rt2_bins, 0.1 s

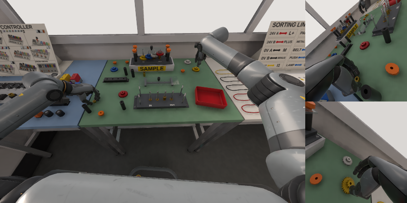R 805 -276 862, -1 0 -100, 100 -10 -1, 33, tips 16 23 124, 26 72 125, 6 72 124, -13 40 67. L 459 349 816, 0 0 -100, -88 47 0, 21, tips 16 -28 123, 25 -65 124, 6 -65 125, -13 -40 66. Base. Camera 125 4 1250, 62 4 -78, 6 -100 0

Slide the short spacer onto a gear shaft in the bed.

0 128 128 128 128 128 128 168 128 128 128 128 128 128 128 128 128 128 128 128 128 128 129 128 128 128 219 128 126 128 128 129 128 128 130 128 128 128 128 128 128 128
